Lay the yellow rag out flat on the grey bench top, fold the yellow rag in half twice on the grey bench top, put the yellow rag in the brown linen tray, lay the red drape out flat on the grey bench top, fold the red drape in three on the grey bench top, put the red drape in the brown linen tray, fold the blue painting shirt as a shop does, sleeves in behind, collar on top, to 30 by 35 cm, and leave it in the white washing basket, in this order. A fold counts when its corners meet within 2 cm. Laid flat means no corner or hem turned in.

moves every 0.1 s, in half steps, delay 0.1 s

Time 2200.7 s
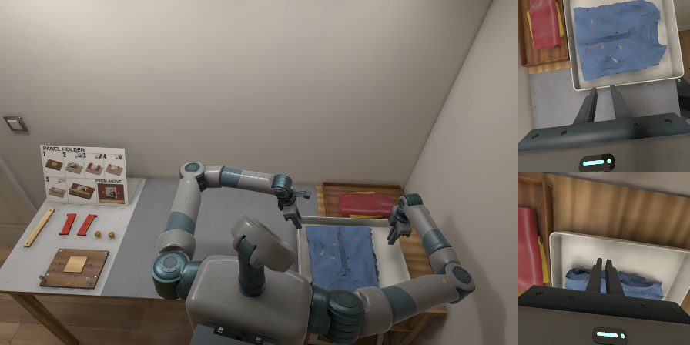C544 R651814466500600501495501400010e653743381 L547788469534594507497508400032e440728477

R496524567507500498500
R492530566507500498500
R489536560507500498500
R487542556507500498500
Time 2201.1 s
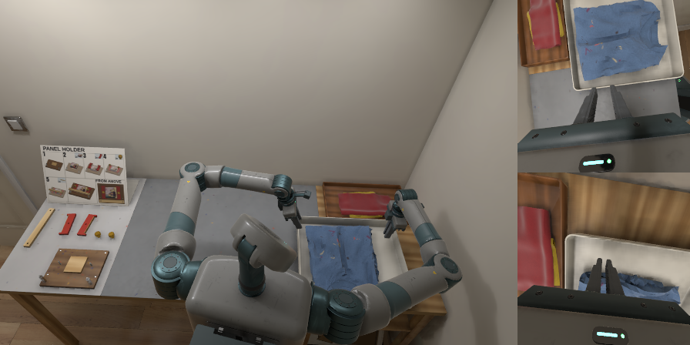C544 R650818477500600504495504400010e648746390 L547788469534594507497508400032e440728477

R487548547507500498500
R485554535507500498500
R483556525
R485548513504500498500
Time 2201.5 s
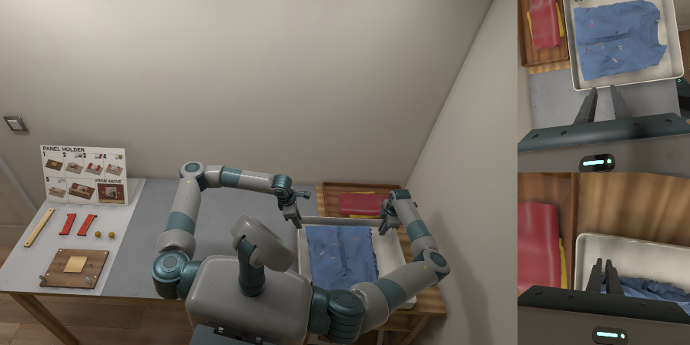C544 R649825485500600507495507400010e645749395 L547788469535594507497508400032e440728477

R486534506
R490518502
hold
hold
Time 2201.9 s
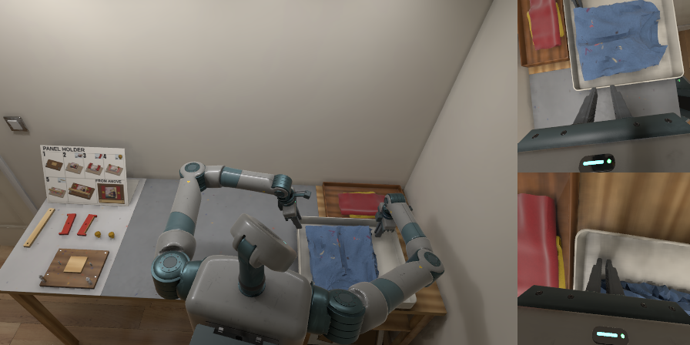C544 R647833487501600508495508400010e642753396 L547788469535594507497508400032e440728477

hold
R491496498
R483496498
R477496498
R474498498
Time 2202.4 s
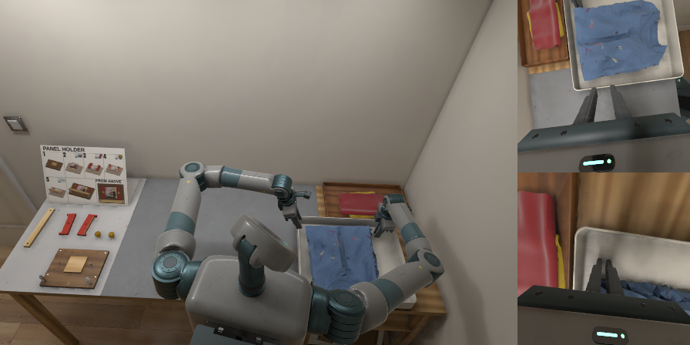C544 R646833487501600508495508400010e643753396 L547788469535594507497508400032e440728477

R474498498
R473496500501500501500
R472496501
R473496500
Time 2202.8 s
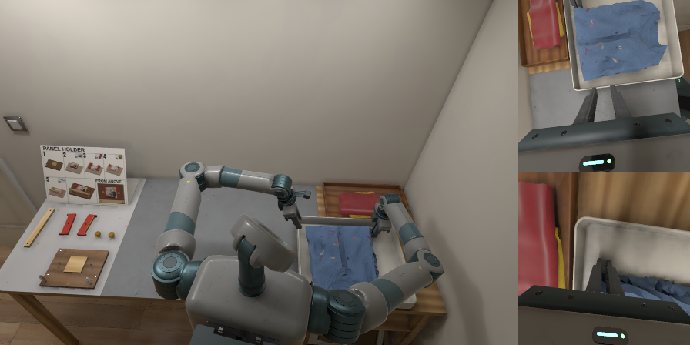C544 R642833487501600509495509400010e642753396 L547788469535594507497508400032e440728477

R473496500
R474496498
R480496498
hold
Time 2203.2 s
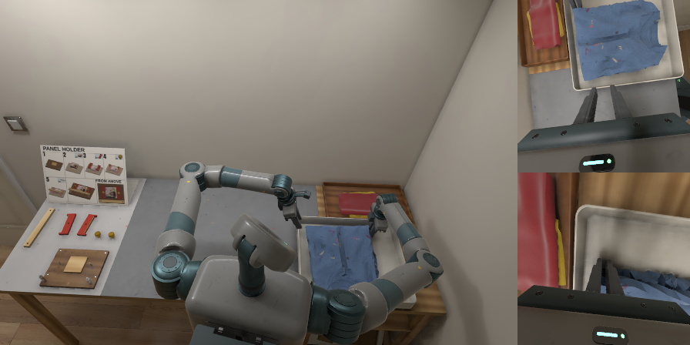C544 R638832487500600509495509401010e642754396 L547788469535594507497508400032e440728477

hold
hold
hold
R506496500
R514496499
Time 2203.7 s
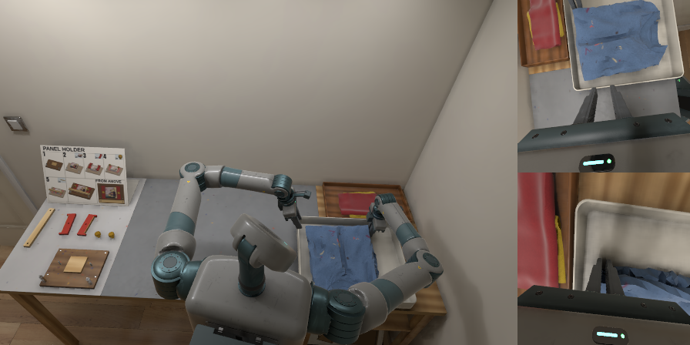C544 R637832487500600509495509401010e642754396 L547788469535594507497508400032e440728477

R525494499
R534492498499500499500
R537486498
R535480500
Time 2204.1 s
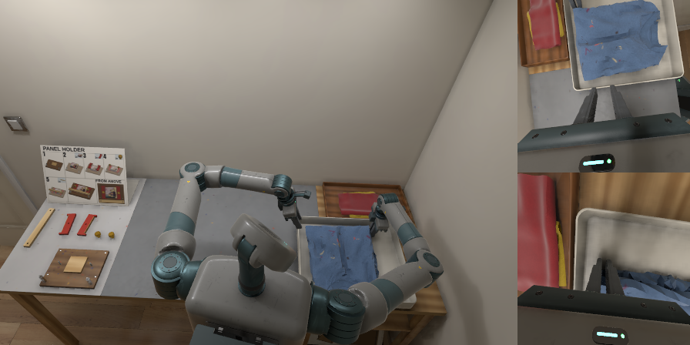C544 R641832487500600509495509400010e642753396 L547788469535594507497508400032e440728477

R527468500
R518458501503500500500
R510452501
R504450498503500500500
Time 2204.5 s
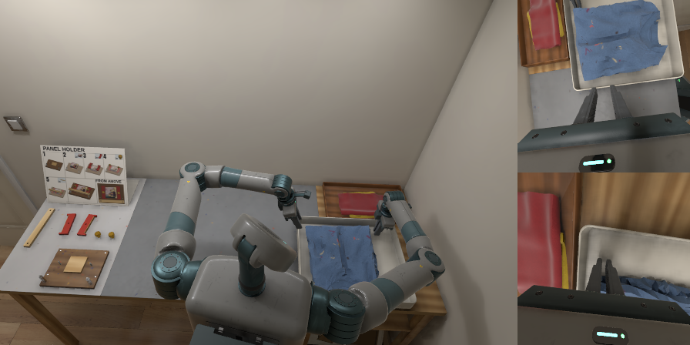C544 R646827487500600509495509401010e644750396 L547788469535594507497508400032e440728477

R500450497503500500500
R494450497
R486452501504500498500
R478454504
